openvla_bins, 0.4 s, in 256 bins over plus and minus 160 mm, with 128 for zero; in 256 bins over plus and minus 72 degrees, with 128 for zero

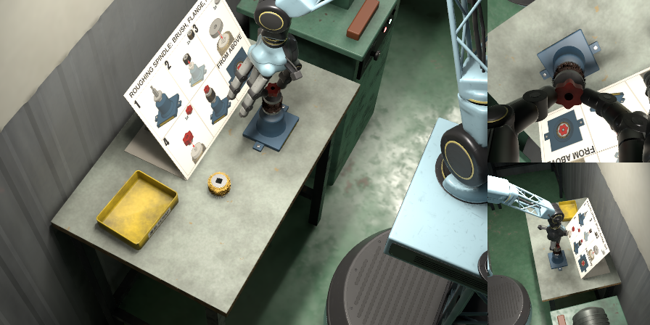R 72 -188 1865, 1 53 85, -87 42 -26, 26, tips 0 -26 175, 30 99 175, 0 24 178, -30 99 175. Camera 1656, 0 -53 -85

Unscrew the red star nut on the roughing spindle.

128 128 128 127 91 69 19 128 128 128 128 128 128 128 128 128 128 128 128
